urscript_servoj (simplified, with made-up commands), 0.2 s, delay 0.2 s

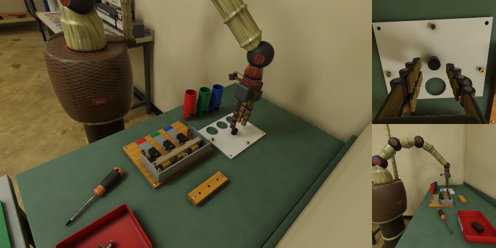R joints -44 45 27 62 0 47 27, 549 497 70, -1 -1 -100, 29 -96 1, 43. Torso joints 300. Base. Camera 1033 9 581, -68 36 -64, 40 91 9
servoj([-0.7643, 0.7784, 0.4631, 1.0770, -0.0024, 0.8253, 0.4716])
rq_move(171)
set_torso([0.300])
set_base([0.000, 0.000, 0.0000])

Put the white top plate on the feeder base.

servoj([-0.7639, 0.7893, 0.4671, 1.0735, -0.0002, 0.8123, 0.4678])
set_base([0.000, 0.000, -0.0001])
